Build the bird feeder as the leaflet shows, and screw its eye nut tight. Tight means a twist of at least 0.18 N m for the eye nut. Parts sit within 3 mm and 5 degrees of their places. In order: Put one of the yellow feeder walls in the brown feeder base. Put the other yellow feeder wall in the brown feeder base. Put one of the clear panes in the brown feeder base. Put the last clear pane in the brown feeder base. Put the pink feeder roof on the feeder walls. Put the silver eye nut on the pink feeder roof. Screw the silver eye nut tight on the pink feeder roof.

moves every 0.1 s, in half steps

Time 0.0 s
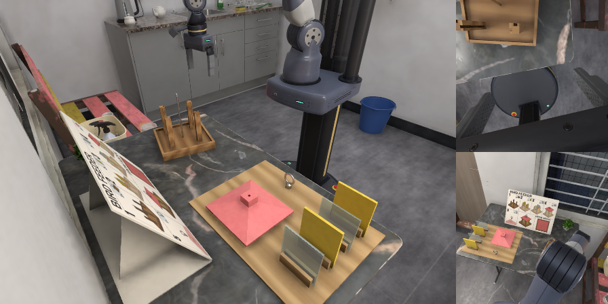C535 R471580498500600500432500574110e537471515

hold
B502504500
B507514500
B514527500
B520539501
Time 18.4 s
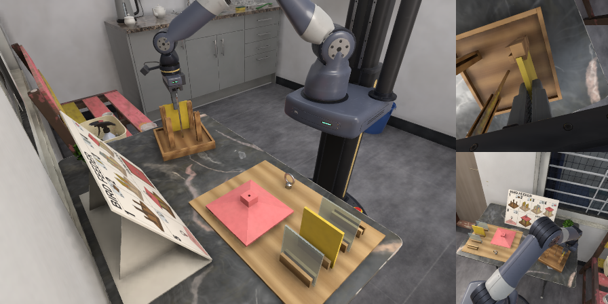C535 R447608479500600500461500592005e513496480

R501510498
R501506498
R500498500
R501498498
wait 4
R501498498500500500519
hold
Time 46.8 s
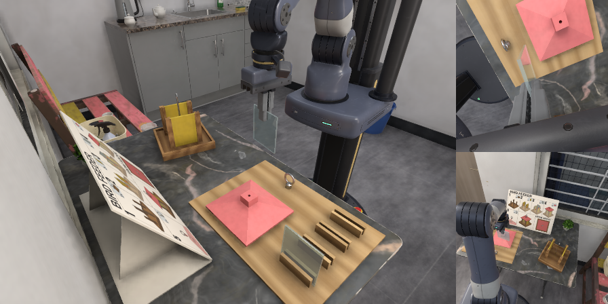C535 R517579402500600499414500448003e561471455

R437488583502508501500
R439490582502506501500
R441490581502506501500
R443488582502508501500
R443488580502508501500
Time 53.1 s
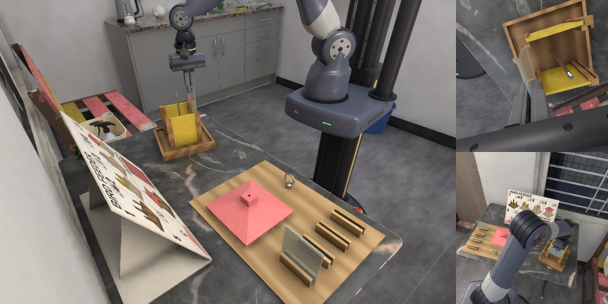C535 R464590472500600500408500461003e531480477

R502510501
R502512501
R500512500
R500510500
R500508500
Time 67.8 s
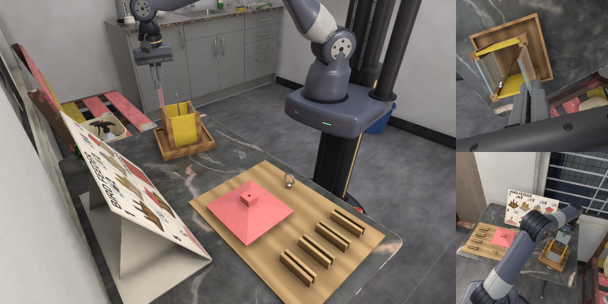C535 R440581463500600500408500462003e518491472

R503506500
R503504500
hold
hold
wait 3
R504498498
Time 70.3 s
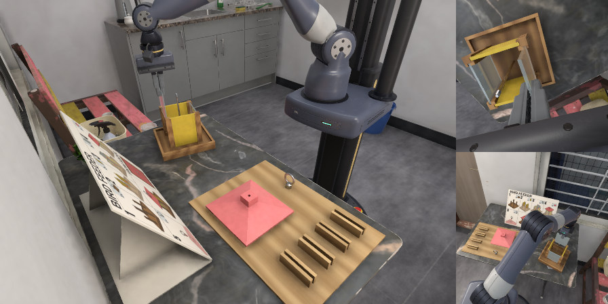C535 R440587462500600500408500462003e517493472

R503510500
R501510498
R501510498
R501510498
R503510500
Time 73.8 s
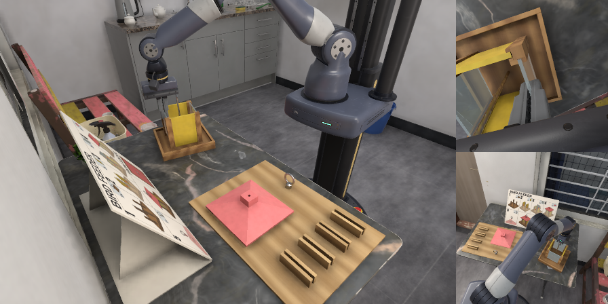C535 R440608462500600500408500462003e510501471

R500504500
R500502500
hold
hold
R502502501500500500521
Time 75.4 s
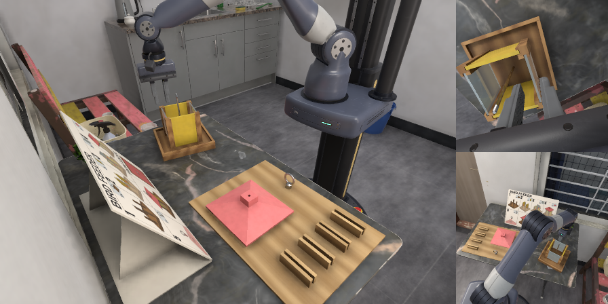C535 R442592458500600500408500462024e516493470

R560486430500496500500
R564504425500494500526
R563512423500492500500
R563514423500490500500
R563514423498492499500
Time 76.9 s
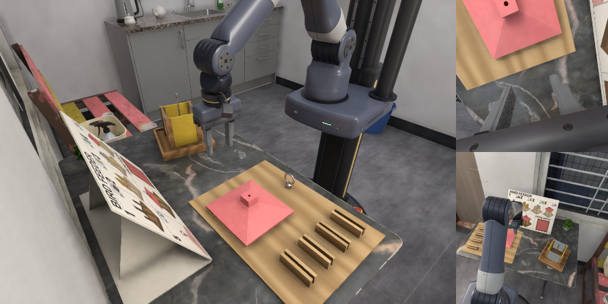C535 R492600395500600501418500442050e539486440

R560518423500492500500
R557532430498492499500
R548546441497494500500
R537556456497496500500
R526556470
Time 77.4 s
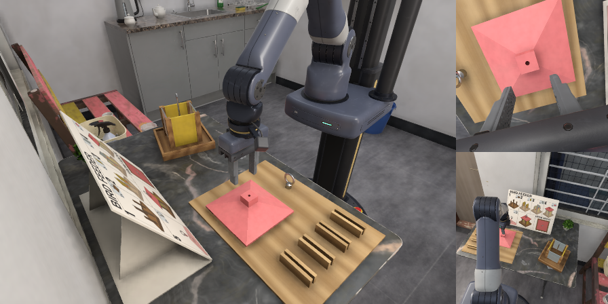C535 R506610378499600501422500438050e543493427

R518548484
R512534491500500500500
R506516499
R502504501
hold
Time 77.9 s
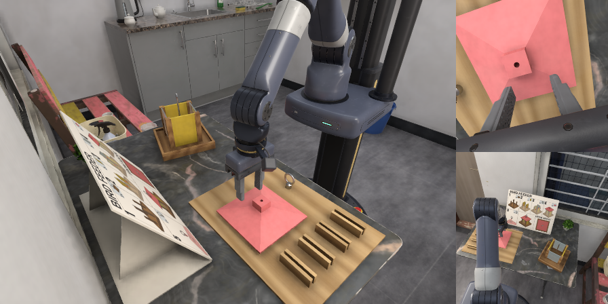C535 R508618375499600501422500437050e542497422

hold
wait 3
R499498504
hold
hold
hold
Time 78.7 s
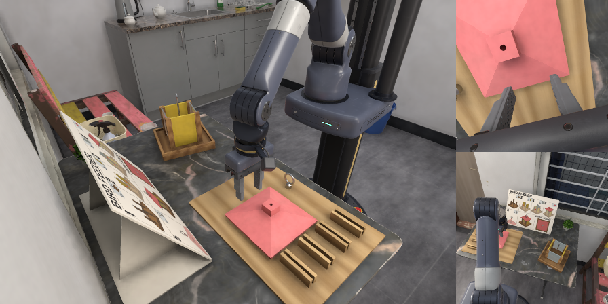C535 R508618375500600501422500437050e542497423

R517500491
R533500480
R541502476
R540502478
R540504475
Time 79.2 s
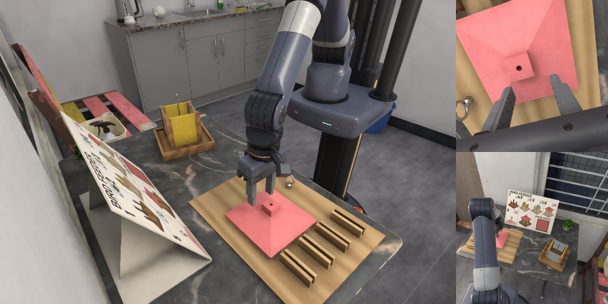C535 R516619370499600501422500437050e546498420

R539504477
R524502486
hold
hold
hold
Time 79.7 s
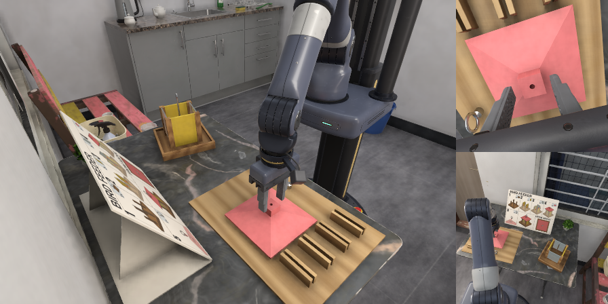C535 R521620367499600501422500437050e549498417

R500508503498500499492
R499520504
R498526503
R498522503
R498512503
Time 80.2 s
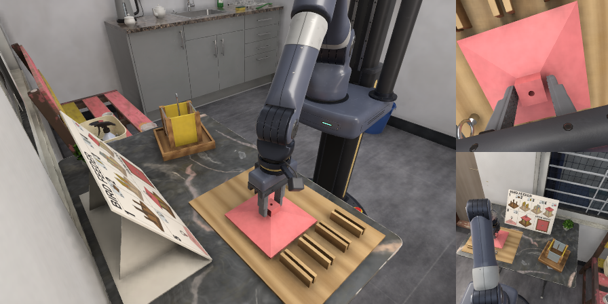C535 R521625367500600500422500437042e547501416

R500504503
hold
R500498503500500500460
R500498503500502500460
R500498503500502500460
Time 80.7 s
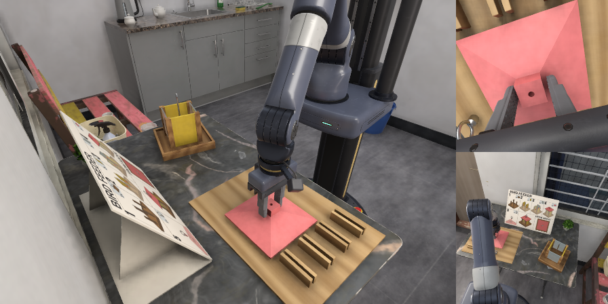C535 R521625367500600500421500438042e547502415

R500498503500500500500
hold
hold
R500498500500500500465
hold
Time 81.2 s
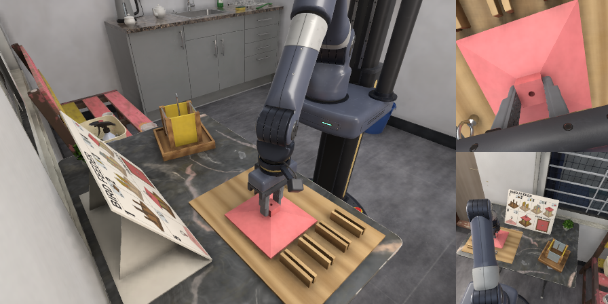C535 R521625367500600500422500438031e547502415

hold
R500498503
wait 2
R500478503
R500452503
R502426501
R500410503
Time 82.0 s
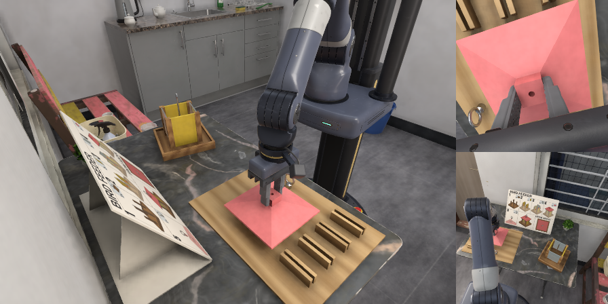C535 R521614367500600500422500438031e549497419

R497404508
R492406514
R486412525
R476418537500502500500
R465430551500506500500
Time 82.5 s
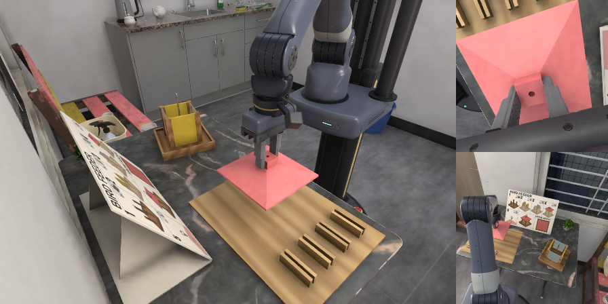C535 R516591373500600500421500439031e553484431

R458442564500508500500
R454458571500508500500
R452470574500506500500
R449474575500506500500
R446474575502508501500
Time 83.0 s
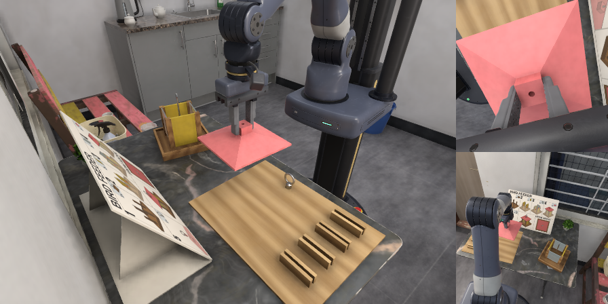C535 R503581392500600500417500444031e551477445

R447478578502508501500
R447482578500508500500
R448480579500508500500
R452480577502506501500
R451482576502506501500
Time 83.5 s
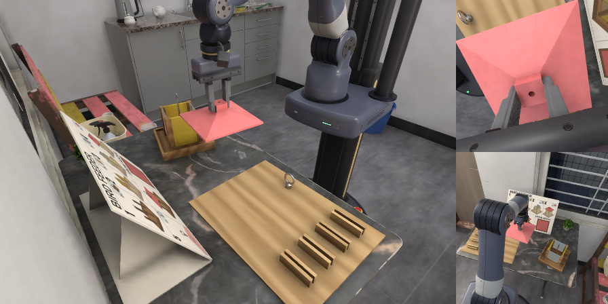C535 R489576413500600500413500450031e549475455

R448482576500508500500
R448482579500508500500
R450480580500508500500
R450480580502506501500
R448482579502506501500
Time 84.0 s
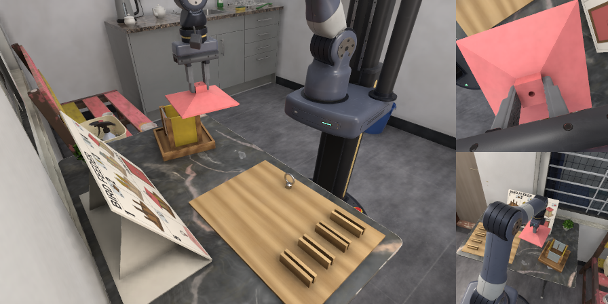C535 R475572434500600500410500456031e545474463

R448486579500508500500
R448488579500508500500
R447490578502506501500
R447494578502506501500
R447498578
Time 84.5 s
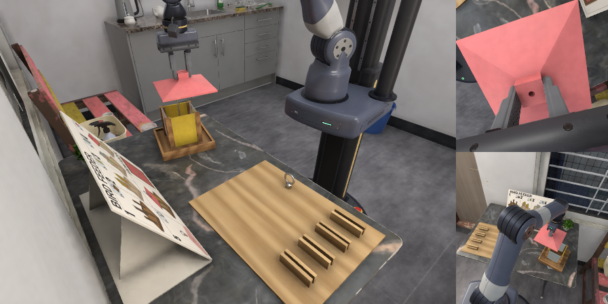C535 R460570455500600501408500462031e537477470

R450498577
R461508563
R471518546
R485526526
R495528509
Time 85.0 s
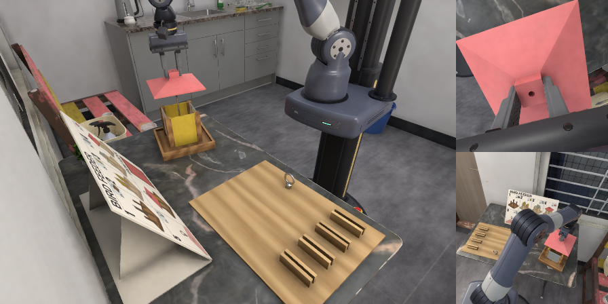C535 R452574467500600501408500462031e529482475

R502522501
R503512500
R503504500
R504502501
hold
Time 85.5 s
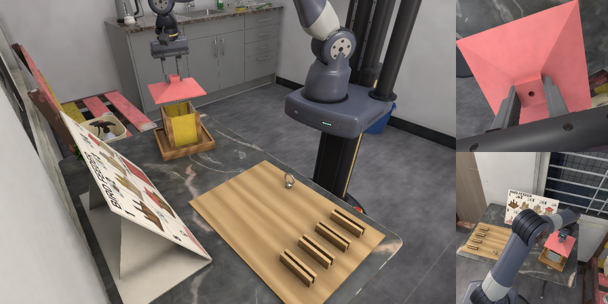C535 R452577468500600501408500462031e528482475

R502498501
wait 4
R503498500
R504498498
hold
hold
hold
R500498500
R499502502
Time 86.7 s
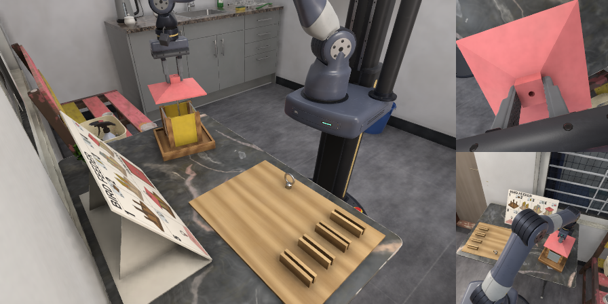C535 R452577467500600501408500462031e528482475

R500504503
R500504503
R502504501
R502504501
R502502501
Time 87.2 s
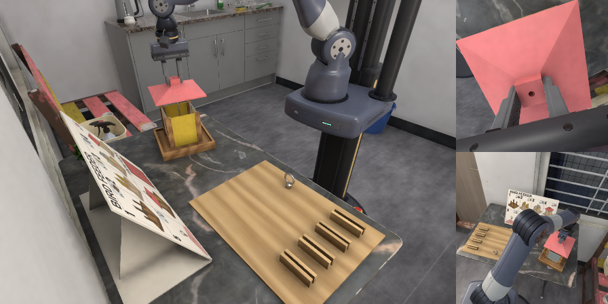C535 R452579468500600501408500462031e528483475

R501502498
R501504498
R503504500
R502506501
R502506501
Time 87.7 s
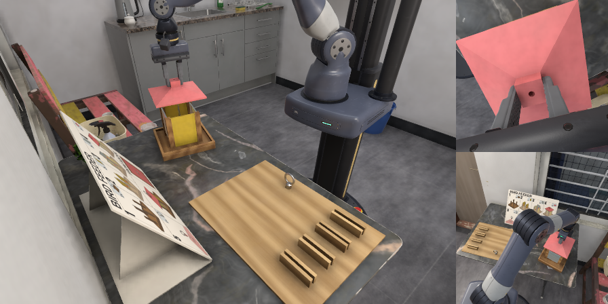C535 R452581467500600501408500462031e527483474

R502508501
R502508501
R500510500
R500508500
R503508500
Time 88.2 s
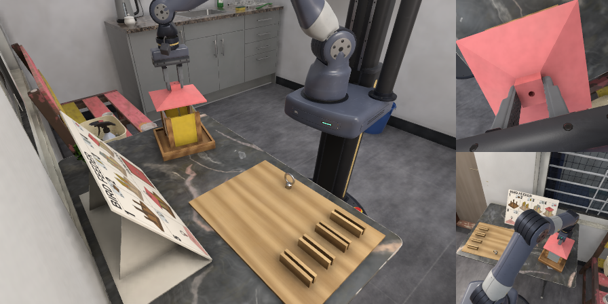C535 R452584467500600501408500462031e526484474

R502508501
R500510500
R500510500
R500508500
R500508500
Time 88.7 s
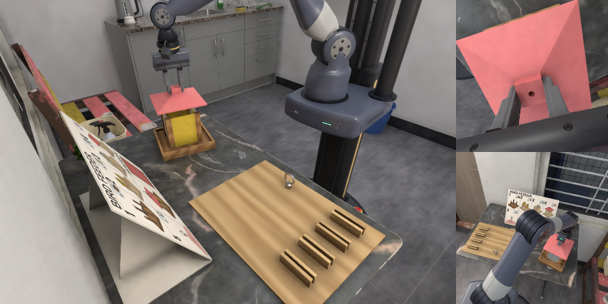C535 R452587467500600501408501462031e524485474

R500510500
R500510500
R500510500
R500510500
R500510500
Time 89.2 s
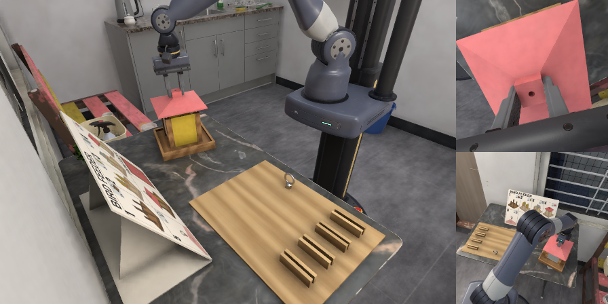C535 R452590467500600501408500462031e523487474

R500508500
R501510498
R500510497
R500510500
R499508502
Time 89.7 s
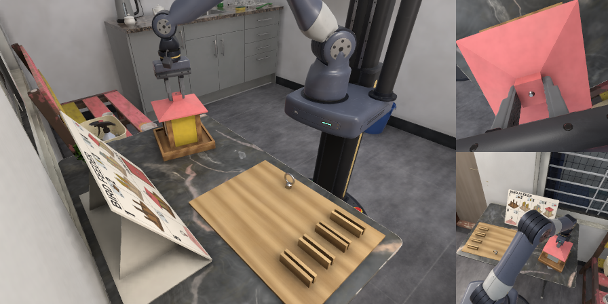C535 R452593467500600501408501462031e522488474

R499506502
R500504500
R500504500
R500504500
R500504500
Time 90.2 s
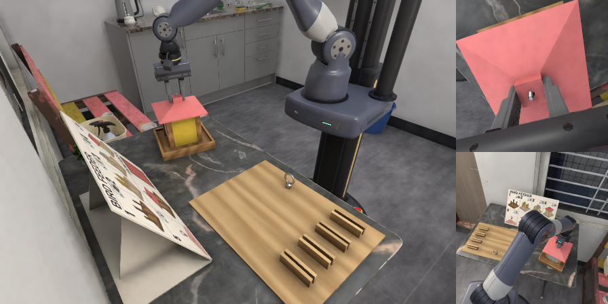C535 R452595467500600501408500462031e521488474

hold
R500498500
hold
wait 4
R500498500500500500515
hold
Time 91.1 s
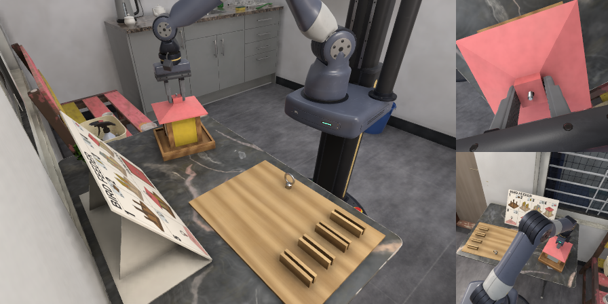C535 R451595467500600500408500462038e521488474

R502500501
hold
hold
hold
R503476500
R504450498
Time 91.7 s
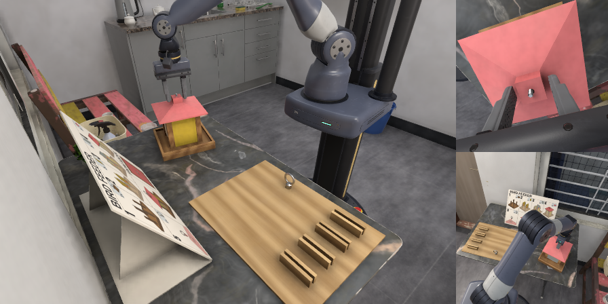C535 R452592467500600501408500462046e522488474

R514432488
R530434478
R554464461
R570498446500498500482
R576518442500496500500
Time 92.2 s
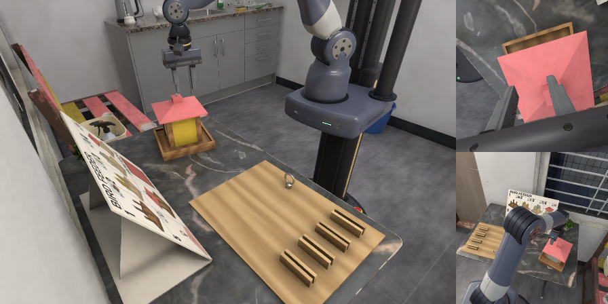C535 R464583458500600501408500461036e533479471

R576522442500494500500
R577524444500492500500
R576522445498490499500
R576520442498490499500
R573520440500492500500
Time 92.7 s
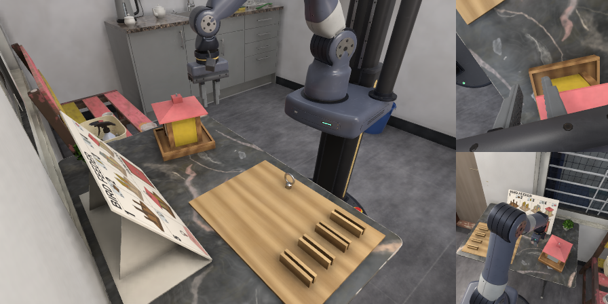C535 R484589442500600501411500454028e543475466

R571520439500492500500
R573522440498492499500
R574524441498492499500
R574524441500490500500
R575522440500490500500
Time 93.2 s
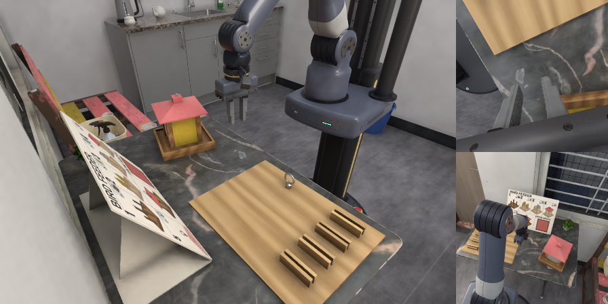C535 R504596425499600501415500447028e550473458

R577522438498492499500
R575522440498492499500
R574522444498492499500
R573520443498492499500
R573524443498492499500
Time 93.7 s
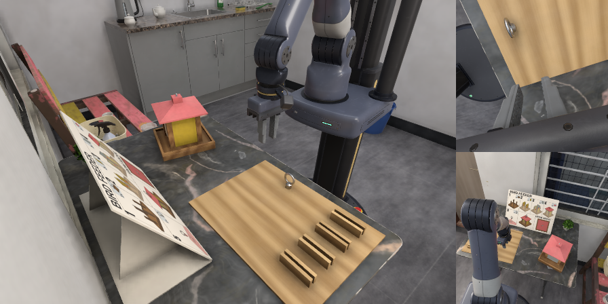C535 R525602409499600501420500441028e556474449

R569536447498492499500
R561548454498492499500
R547556466
R531558476
R518548484
